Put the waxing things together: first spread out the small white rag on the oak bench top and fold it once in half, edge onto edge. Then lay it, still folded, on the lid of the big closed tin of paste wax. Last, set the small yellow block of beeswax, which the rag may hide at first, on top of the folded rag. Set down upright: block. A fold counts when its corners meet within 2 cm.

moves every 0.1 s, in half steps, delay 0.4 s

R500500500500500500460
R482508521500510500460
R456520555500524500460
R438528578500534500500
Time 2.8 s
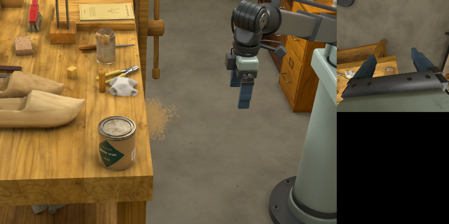C535 R551700563500600500510500401094e564652582

R431528584500536500460
R431528586500538500460
R431528584500538500460
R432530583500536500460
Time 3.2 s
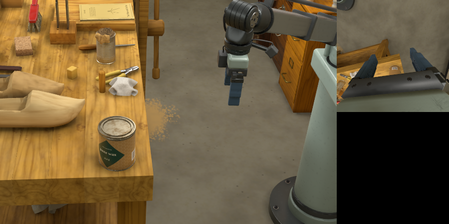C535 R545702570500600500499500400084e560654587

R435530581500536500460
R438528578502538501464
R438528578502538501500
R438530576500534500500
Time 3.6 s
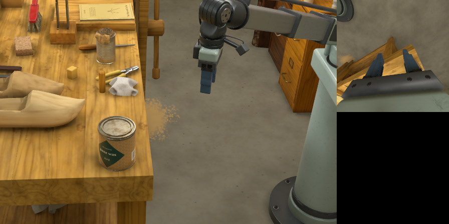C535 R530709589500600500471500404048e547660604

R435532581500534500500
R435532581501532503500
R432534583501534503500
R434536583500536500500
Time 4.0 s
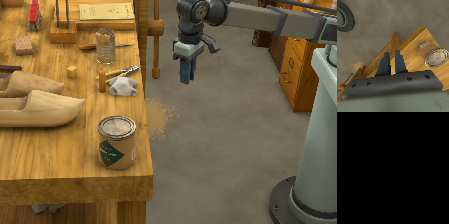C535 R516715606500600500446500416012e535665619

R435536579500536500500
R436536578500536500500
R436538578500536500500
R441540575500534500500
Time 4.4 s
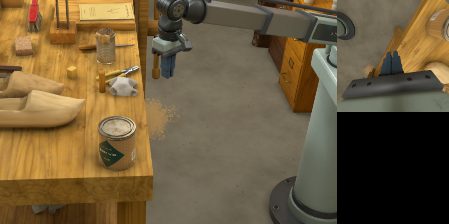C535 R502722624500600500427500432005e523672635

R445538570502532501500
R443538567502530501500
R443540569500530500500
R442542571500532500500
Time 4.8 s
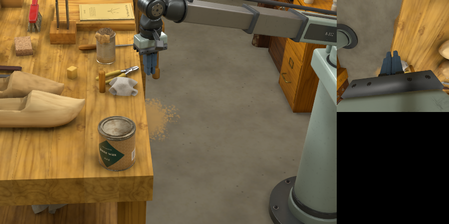C535 R489730641500600499411500454005e511679651

R445540570499532502500
R460530550501524503500
R482514523
R497502503500502500500
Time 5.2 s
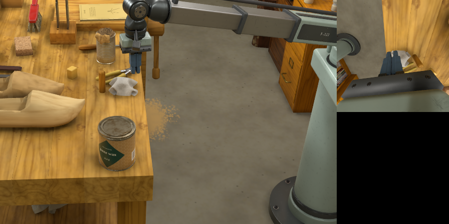C535 R477739656501600500403501476005e499687664

hold
hold
R499522502
R497560503
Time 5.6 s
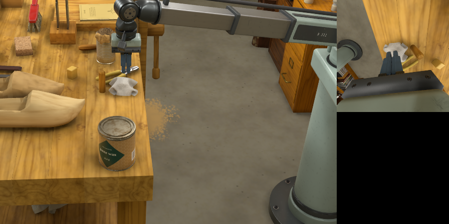C535 R470744664500600500401500490005e492692674

R494582504
R494584504
R494568504
R497552501
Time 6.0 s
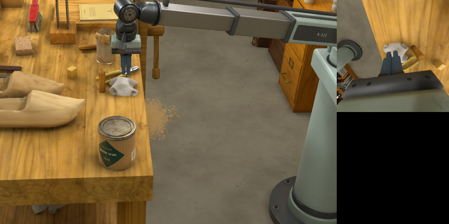C535 R470747665500600500401500490005e492694674

R500538500
R500536500
R500526500
R500514500
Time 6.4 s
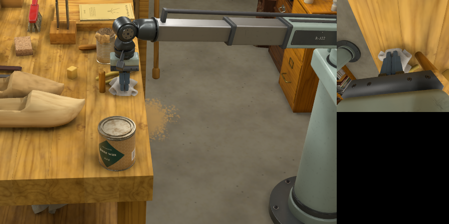C535 R468764665500600500401500490005e491709675

hold
hold
R501510477
R505506455
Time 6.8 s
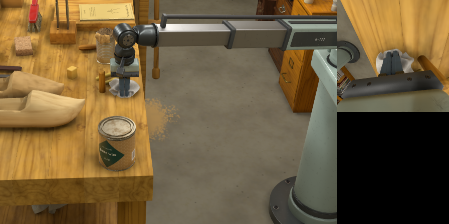C535 R468768665500600499401500490005e491715675

R506504439
R505504441
R506504439
R507504441
R508504439
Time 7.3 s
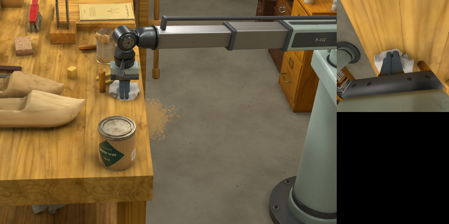C535 R469768660500600500401500490005e492714671

R507504441
R506504439
R505500442
R503482465
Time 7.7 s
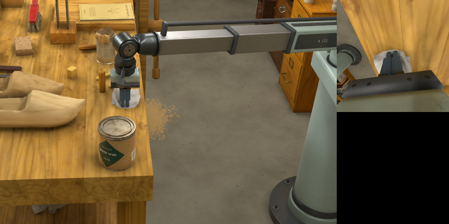C535 R470768647500600500401500490005e492714660

R501460492500500500523
R495442515
R490434530
R488426542
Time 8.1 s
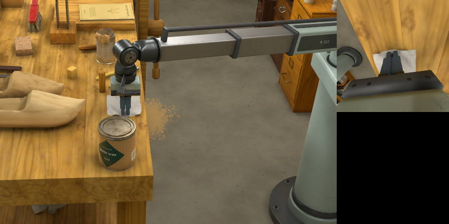C535 R471768636500600500401500490005e493714649

R487420546
R486420548
R487426544
R492454531
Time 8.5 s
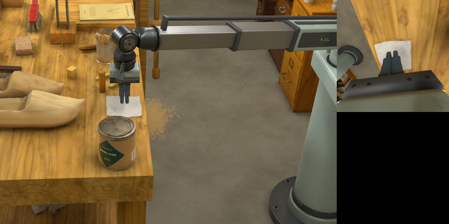C535 R470756640500600500401500490010e492704650

hold
R500500500
hold
hold
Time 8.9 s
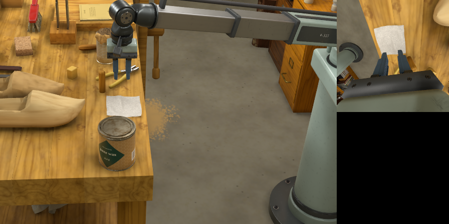C535 R467739649500600500401500490028e489689659

R504532495500502500500
R507562492500504500500
R510578491500504500500
R509572492500504500500
R509572492500504500500
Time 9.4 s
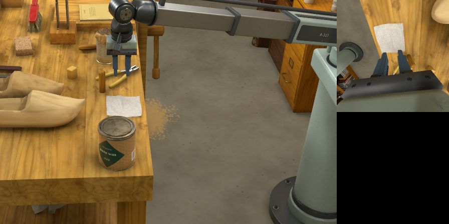C535 R467739650500600500401500490028e489687661

R506562494500504500500
R504552495
R501540498
R500534500
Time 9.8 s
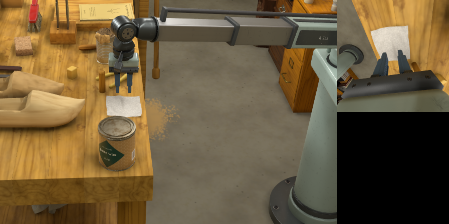C535 R469755648500600500400500493028e491701659

R500530500
R500518500
R500506500
R500506500500500500497
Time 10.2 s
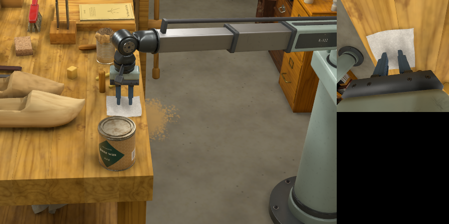C535 R470766647500600500400500494028e492711658

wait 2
R500506500500500500496
R500506500500500500508
R500506500500500500497
hold
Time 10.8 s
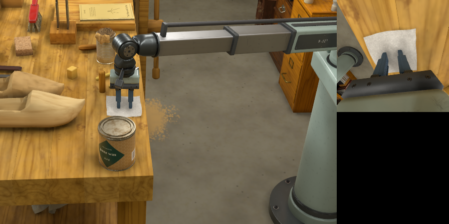C535 R470768647500600500400500494028e492714658

hold
R500506500500500500508
R500506500500500500497
hold
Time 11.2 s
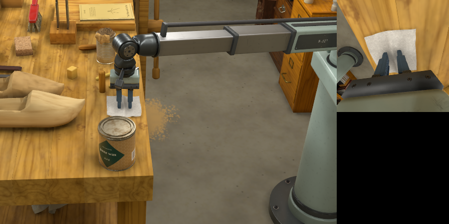C535 R470768647500600500400500494025e492714658

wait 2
R500506500500500500497
hold
R500506500500500500497
hold
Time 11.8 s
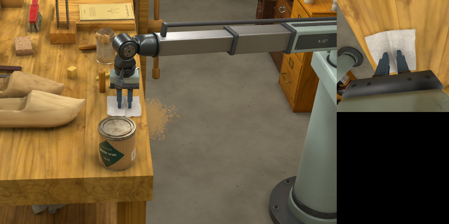C535 R470768647500600500400500494020e492714658

R500506500500500500497
hold
R498506499500500500497
hold
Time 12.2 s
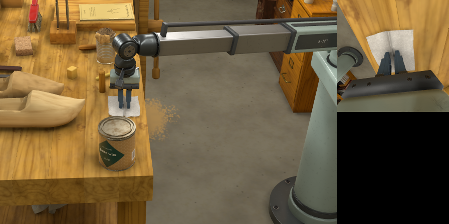C535 R470768647500600500400500494014e492714658

R500506500500500500497
hold
hold
hold
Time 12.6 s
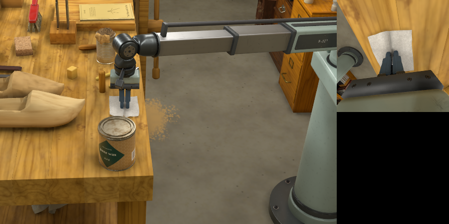C535 R470768647500600500400500494007e492714658

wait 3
R508474501
R518442502
R540426505500496500500
R561436508500492500500
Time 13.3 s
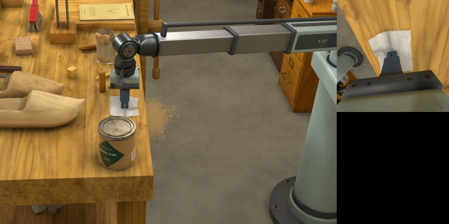C535 R470768647500600500400500494002e492714658

R583456511500494500500
R592484510
R572522505
R541552503
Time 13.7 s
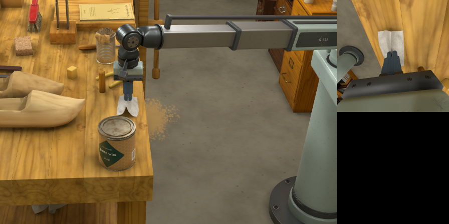C535 R474759648500600500400500493002e496706659

R497560501
R463550496
R439530494
R429514493
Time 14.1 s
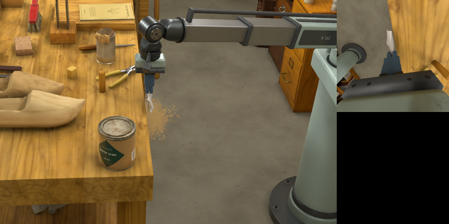C535 R491755649500600500400500491002e513703661

R424508493
R433506492
R460504495
R485500499
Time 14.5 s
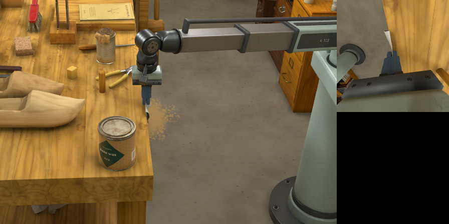C535 R486765649500600500400500491002e508712660

hold
hold
R500500500500500500524
hold
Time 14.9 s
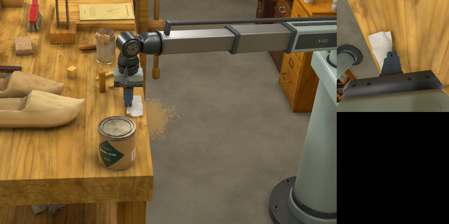C535 R472767647500600500400500491002e495713659

hold
hold
hold
hold
R500498500
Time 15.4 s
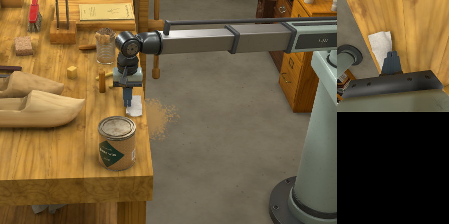C535 R472767648500600500400500491002e494713659

R494486500
R490470499500500500528
R497460501500500506500
R512456508500500513500
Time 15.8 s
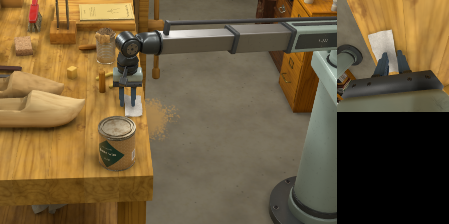C535 R472767648500600500400500491026e494713659

R528452516497500522500
R535450520496500530500
R538450524497500535500
R533452522497500533500
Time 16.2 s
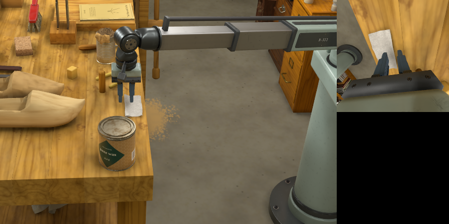C535 R471761648498600500400498491026e494708659

R523470514497500520500
R507490504
R498500499
hold
